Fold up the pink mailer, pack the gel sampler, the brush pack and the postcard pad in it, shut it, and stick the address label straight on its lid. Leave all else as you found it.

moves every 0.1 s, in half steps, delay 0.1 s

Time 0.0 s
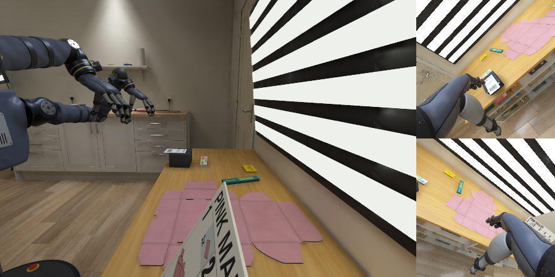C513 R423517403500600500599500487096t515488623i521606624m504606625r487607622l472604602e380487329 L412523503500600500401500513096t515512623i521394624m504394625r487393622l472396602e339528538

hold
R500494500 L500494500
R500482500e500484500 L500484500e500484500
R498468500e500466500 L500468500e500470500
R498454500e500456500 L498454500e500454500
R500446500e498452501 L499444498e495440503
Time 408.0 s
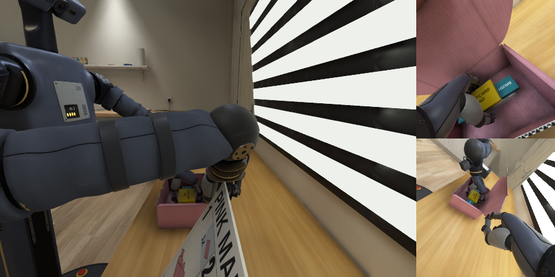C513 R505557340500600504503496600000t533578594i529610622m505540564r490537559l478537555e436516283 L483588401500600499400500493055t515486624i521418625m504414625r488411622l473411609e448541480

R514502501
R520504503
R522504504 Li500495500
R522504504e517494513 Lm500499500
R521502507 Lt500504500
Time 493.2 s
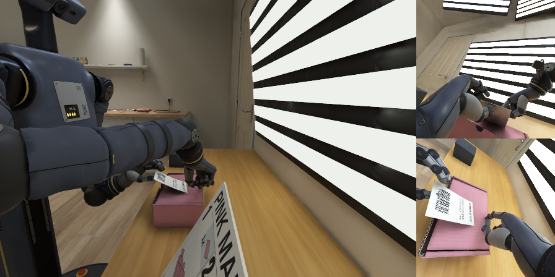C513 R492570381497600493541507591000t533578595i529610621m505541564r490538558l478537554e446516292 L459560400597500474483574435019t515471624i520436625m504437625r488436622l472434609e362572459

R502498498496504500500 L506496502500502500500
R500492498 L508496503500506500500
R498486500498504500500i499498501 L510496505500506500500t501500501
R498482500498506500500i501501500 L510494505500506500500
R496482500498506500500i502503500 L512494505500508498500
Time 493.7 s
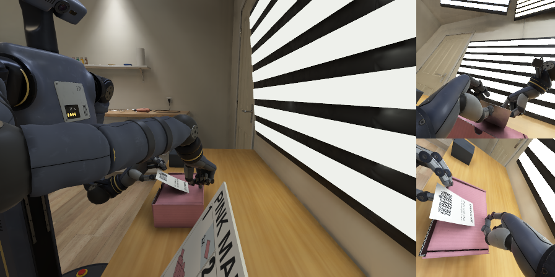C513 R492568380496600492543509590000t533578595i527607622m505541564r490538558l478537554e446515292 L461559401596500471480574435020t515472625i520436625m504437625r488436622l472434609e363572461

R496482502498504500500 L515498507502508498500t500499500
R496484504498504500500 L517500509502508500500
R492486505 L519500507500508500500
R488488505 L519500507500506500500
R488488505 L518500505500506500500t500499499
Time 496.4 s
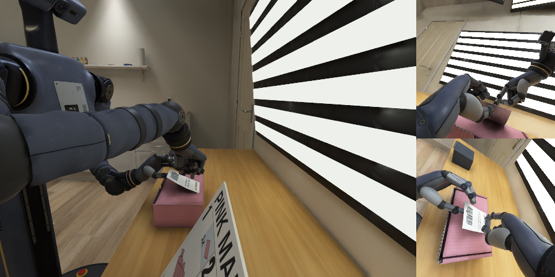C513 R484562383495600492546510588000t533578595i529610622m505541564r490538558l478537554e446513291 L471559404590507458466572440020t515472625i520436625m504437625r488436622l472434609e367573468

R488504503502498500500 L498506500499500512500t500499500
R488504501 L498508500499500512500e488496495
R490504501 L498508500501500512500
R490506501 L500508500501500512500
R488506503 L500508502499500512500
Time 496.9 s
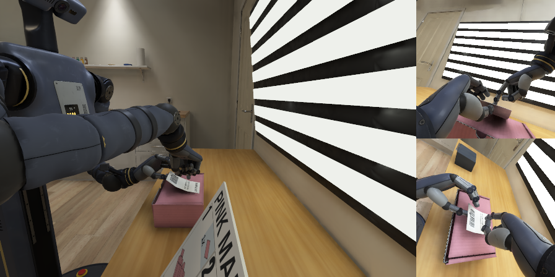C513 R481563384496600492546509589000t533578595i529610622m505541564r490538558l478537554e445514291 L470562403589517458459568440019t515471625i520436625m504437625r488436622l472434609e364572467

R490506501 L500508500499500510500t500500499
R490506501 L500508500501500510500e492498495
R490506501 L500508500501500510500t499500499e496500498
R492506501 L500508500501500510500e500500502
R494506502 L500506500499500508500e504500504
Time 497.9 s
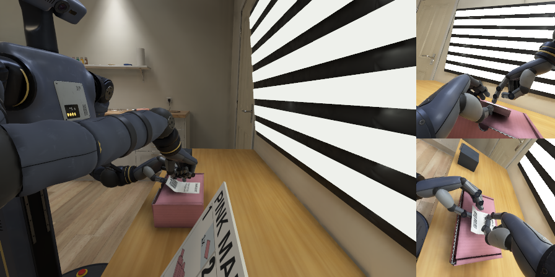C513 R478565384495600492546509589000t533578595i529610622m505541564r490538558l478537554e444515290 L470565403586528458450562440019t515471624i520436625m504437625r488436622l472434609e361571466

hold
R500504500
R498506500 L500502500500498500500t500501500
R496508500 L500502498
R496510500 L500502498
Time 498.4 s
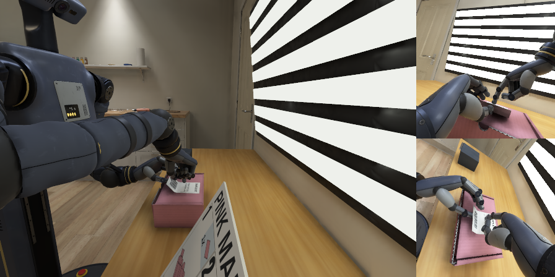C513 R478566384495600492546509589000t533578595i529610622m505541564r490538558l478537554e444516290 L471565403587528458451562439019t515471625i520436625m504437625r488436622l472434609e361571465

R496512500 L500502498t501501500
R496510500 L500502500
R496508498498502498500 L500502500
R496508498 L500502500500498498500
R498504500500500500500
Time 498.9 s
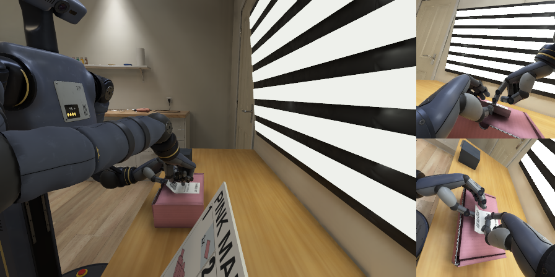C513 R477568384496600492546509588000t533578595i529610622m505541564r490538558l478537554e444517290 L471566403587528459451562439019t515471625i520436625m504437625r488436622l472434609e361571465

hold
hold
R500500500
hold
R500506500
R500512500 Lt501501500
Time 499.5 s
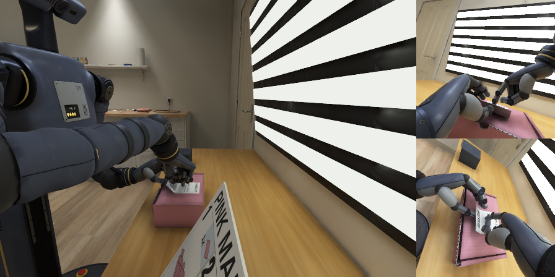C513 R477569384496600492546509588000t533578595i529610622m505541564r490538558l478537554e443517290 L471566403587527459452563439020t515471625i520436625m504437625r488436622l472434609e361571465

R500514500
R500514500i500500499 L498500500
R500514500
L500500500
hold
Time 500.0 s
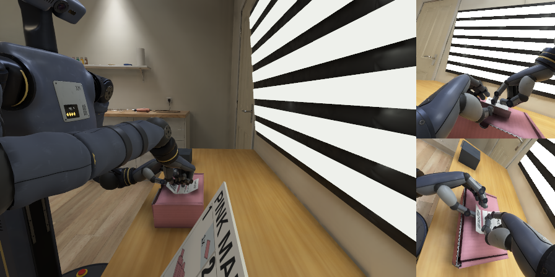C513 R477570384497600494546507588000t533578595i529610621m505541564r490538558l478537554e443518290 L470566403587527459452563439021t514473625i520436625m504437625r488436622l472434609e361571465

R498512498i499499500
R498514498i499499501 Lt502499500
Lt501498500
Lt500498500
R500514500
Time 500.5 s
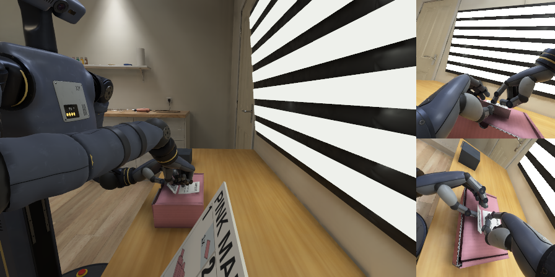C513 R476570384497600495546506589000t533578595i529611621m505541564r490538558l478537554e442519289 L470566403587527459452563439019t516471625i520436625m504437625r488436622l472434609e361571465

Lt499499500
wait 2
L500502502
L496500500
L492500501
L490500501
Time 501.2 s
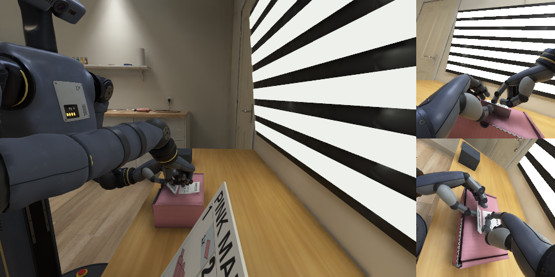C513 R477570384498600495546506589000t533578595i529610621m505541564r490538558l478537554e442519289 L470566403587527459452563439018t515470625i520436625m504437625r488436622l472434609e361571465

Ri500498501 L490500501
L490500501
L490500501
L490500501
L490500501
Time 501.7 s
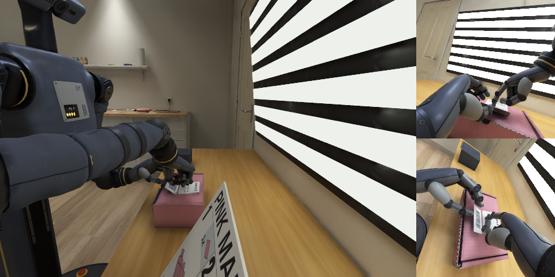C513 R477570384498600495546506589000t533578595i529610621m505541564r490538558l478537554e442519289 L466566403587527459452563439018t515470625i520436625m504437625r488436622l472434609e358570466

L490500501
L492500501
L492500501
L490500501
L490500501
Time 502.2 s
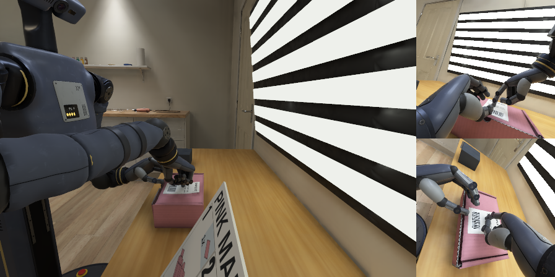C513 R477570384498600495546506589000t533578595i529610621m505541564r490538558l478537554e442519289 L463566403587527459452563439018t515470625i520436625m504437625r488436622l472434609e357570467

L490500501
L492500501
L492500501
L494500500
hold
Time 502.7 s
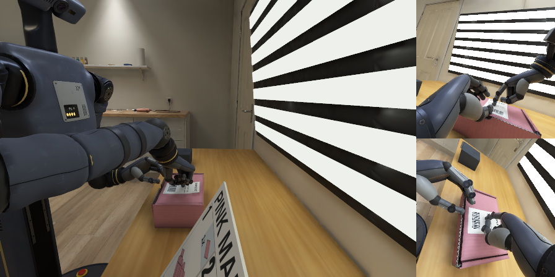C513 R477570384498600495546506589000t533578595i529610621m505541564r490538558l478537554e442519289 L460565403587527459452563439018t515470625i520436625m504437625r488436622l472434609e355569468

L502500502
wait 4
L504502502
hold
hold
L500500504506500504500t500502500i501498500m500498500r500498500l500498500
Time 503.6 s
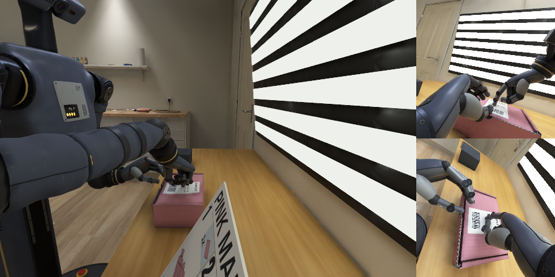C513 R477570384498600495546506589000t533578595i529610621m505541564r490538558l478537554e442519289 L460565403587527459452563439018t515470625i520436625m504437625r488436622l472434609e354569468

L497500508510500505500t500510500i501490500m500490500r500489500l500490500
L495500512513500507500t500518500i500482500m500483500r500485500l499482500
L497502512513500507500t500517500i500484500m500483500l500485500e489494511
L499502514515500507500i500490500r500489500l501491500
Ri500497501 L499502512517500507500r500494500l501497500e497496514
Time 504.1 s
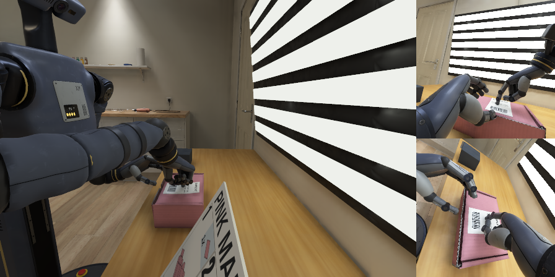C513 R477570384498600495546506589000t533578595i529610621m505541564r490538558l478537554e442519289 L459566405586534462449566444049t515485625i521421625m504421625r488423622l472418610e351567469

L499502512517498509500e503498518
L501502512519498509500
R500516498 L501504512519500509500
R500516498 L501506512519500509500
L503506512519500509500
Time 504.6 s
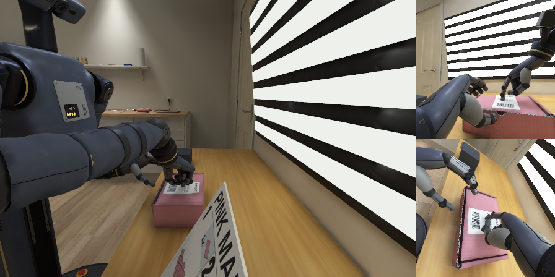C513 R477570384498600495546506589000t533578595i529610621m505541564r490538558l478537554e442519289 L458567409583546469444570455057t515490625i521417625m504417625r487417622l472415610e350566472

L505506512519498509500
L507504510519498509500
L509506509519500511500e506504504
L511508509519500511500e521510517
L513510509519500509500
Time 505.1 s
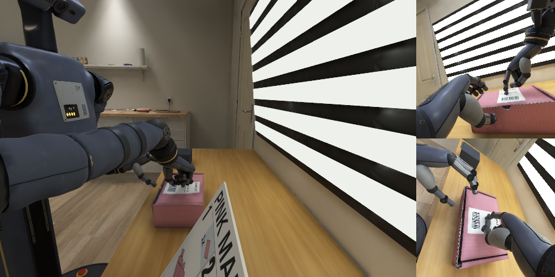C513 R477571384498600495546505589000t533578595i529610621m505541564r490538558l478537554e442519289 L459568412579558479439572468057t515490625i521417625m504417625r487417622l472415610e348565470

L513512507517500509500
L513512507517500509500
L513512507515500507500e514506499
Ri499498501 L513514507515498507500e521508507
L510518505513498507500e523508510
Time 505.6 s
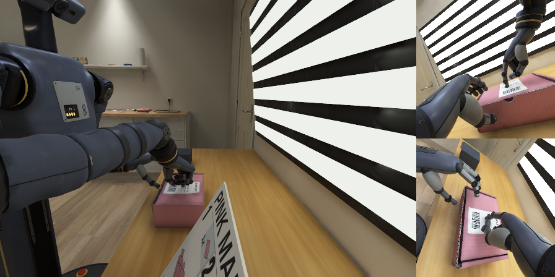C513 R477571384498600495546505589000t533578595i529610621m505541564r490538558l478537554e442519289 L462572414574567490433572480057t515490625i521417625m504417625r487417622l472415610e353568471

L508520503510500505500
L506514502506500504500
hold
hold
hold
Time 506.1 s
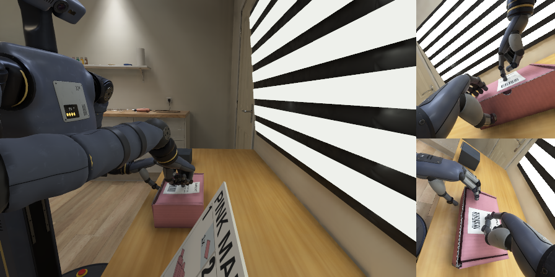C513 R477571384498600495546505589000t533578595i529610621m505541564r490538558l478537554e442519289 L463575415572569495431570485057t515490625i521417625m504417625r487417622l472415610e355568472

L502502502
L502506502
L502510502
L502510502
L502510500
L502510500
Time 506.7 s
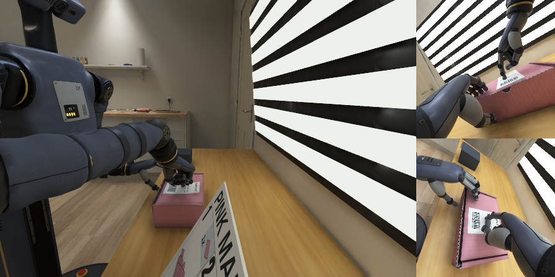C513 R477570384498600495546505589000t533578595i529610621m505541564r490538558l478537554e442519289 L463577415572569495431570485057t515490625i521417625m504417625r487417622l472415610e355568472

L502510500
L502512502
Lm500502501
Lm500503501
Ri500497501 L504508502500500502500m500504501
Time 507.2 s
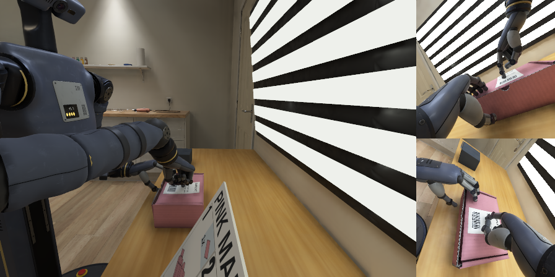C513 R477571384498600495546505589000t533578595i529610621m505541564r490538558l478537554e442519289 L463578415573569495431571485059t515490625i521417625m504414625r488416622l472415610e355568473

hold
Lm500505500
hold
Lm500506500r500502500
R506514498 L504510500
R518514497
R528512494i499497501 Lm500507500
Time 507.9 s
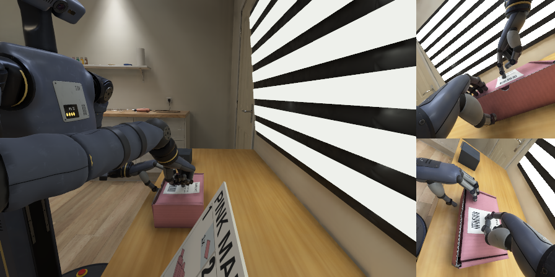C513 R478570384497600495546506589000t533578595i531609621m505541564r490538558l478537554e442519290 L463578415573568495432572485059t515490625i521417625m504414626r488416622l472415610e356568472

R532512494 Lr500502499
R532512494 L502510502m500509499
R533512492i496496501
R533512490 Lm500510499
R531512490i495495502 L502510500m499511498r500502500
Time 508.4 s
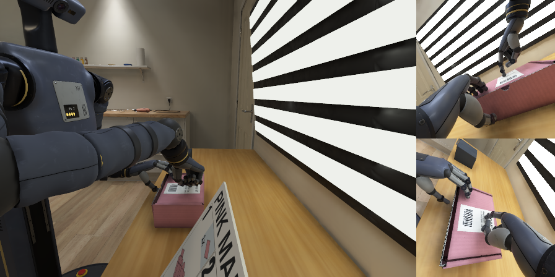C513 R484570383497600495545506589000t533578595i532611620m505541564r490538558l478537554e444518291 L463578415573568495432572485059t515490625i521417625m505414626r488416621l472415610e356568473

R526512498
R517512511i494495502 Lm499512498
R508512522i494495502 Lr500502501
R504514526i494496502 Lm500513498
R498514522i495498501
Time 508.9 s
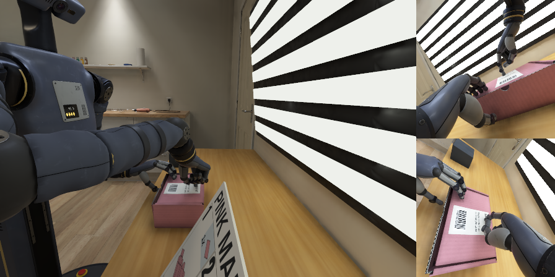C513 R488570386497600495545506589000t533578595i528605622m505541564r490538558l478537554e446518294 L463578415573568495432572485059t515490625i521417625m504414626r487416621l472415610e356568473

R485514511 Lm500514497
R476514502i499502500
R470514500i503503500 Lm500514497
R470512500i504502500 Lm500514497
R468510500i505502500 Lm500515497
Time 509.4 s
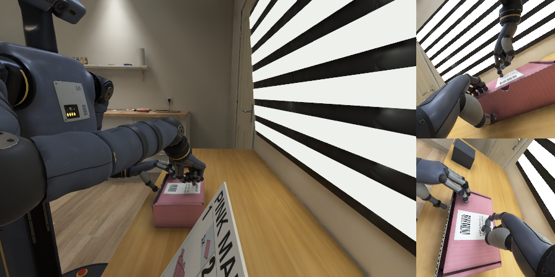C513 R484570388497600494547506588000t533578595i522609622m505541564r490538558l478537554e447519295 L463578415573568496432572485058t515490625i521417625m504415625r488417622l472415610e356568473

R470510498i505500500 L500510500
R470510498i505499500
R470510498i503497501
R470510498i504497501 Lm500515498
R470510498i504495502 L498510500
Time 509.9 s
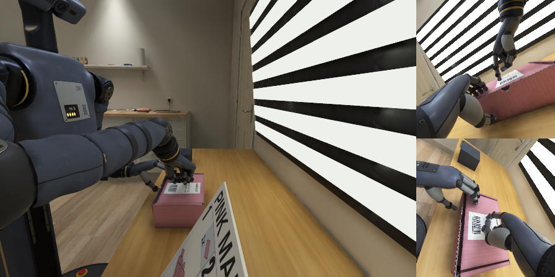C513 R476571388497600493547507588000t533578595i527614620m505541564r490538558l478537554e445520293 L463577415573568495432572485058t515490625i521417625m504416625r488417622l472415610e356568473

R470510498i504494502 Lm500516498r499501500
R470510498i503493503
R468510500i502492503
R468510498i502491503 L500510500m500516497
R470512498 Lr500500499
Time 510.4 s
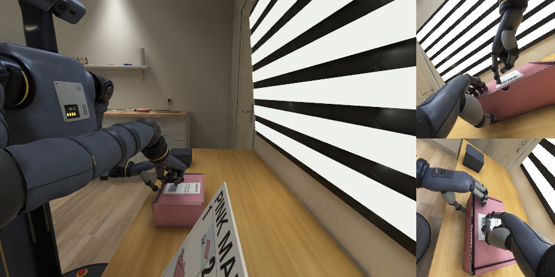C513 R468571388497600494547507588000t533578595i530614620m505541564r490538558l478537554e442522291 L463577415573568495432572485058t515490625i521417625m504417626r487418622l472415610e356568473

R476512498i501491503
R486510497i501490503 Lr501499500
Ri501490504 L498510500
Ri500489504
Ri500489504
R496512496
R495512490i500489504
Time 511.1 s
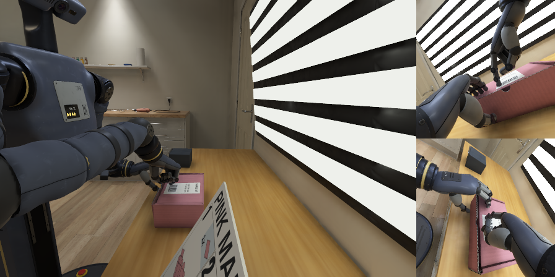C513 R465571388497600494547506588000t533578595i530612621m505541564r490538558l478537554e441522291 L463577415573568495432572485057t515490625i521417625m504417625r488417622l472415610e356568473

R495512482i500488504
R496512476
R496512472i498488504 Lm499514496
R496512472
R498512472i497487504
